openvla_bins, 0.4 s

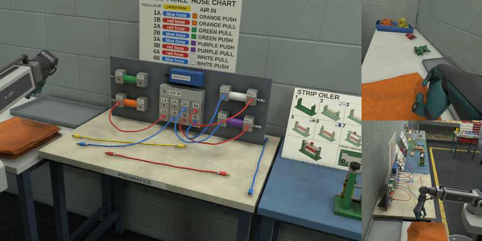R -689 -100 1665, -36 93 12, -44 -28 86, 6, tips 18 30 104, 18 66 105, 6 36 86, -9 31 78, -18 32 70. Base. Camera 719, 4 -92 -38

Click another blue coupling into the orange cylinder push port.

128 128 128 128 128 128 16 128 128 128 128 128 128 128 128 128 128 128 128 128 128 128 138 63 128
